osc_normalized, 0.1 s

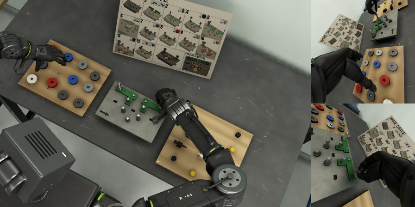R 530 -133 103, 1 2 -100, 71 71 2, 7, tips 12 30 104, 20 49 105, 5 50 105, -9 36 47, -19 35 43. L 450 281 144, 0 0 -100, -71 71 0, 81, tips 13 10 103, 18 -89 104, 3 -90 105, -11 -90 102, -24 -88 86. Base. Camera 34 -251 1396, 35 10 -93, 46 -89 8

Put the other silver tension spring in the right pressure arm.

[0.000, 0.001, -0.014, 0.000, 0.000, 0.000, 1.00, 0.000, 0.000, 0.000, 0.000, 0.000, 0.000, 0.000, 0.000, 0.000, 0.000, 0.000, 0.000, 0.000, 0.000, 0.000, 0.000, 0.000, 0.000, 0.000, 0.000, 0.000, -1.00, 0.000, 0.000, 0.000, 0.000, 0.000, 0.000, 0.000, 0.000, 0.000, 0.000, 0.000, 0.000, 0.000, 0.000, 0.000, 0.000, 0.000, 0.000]
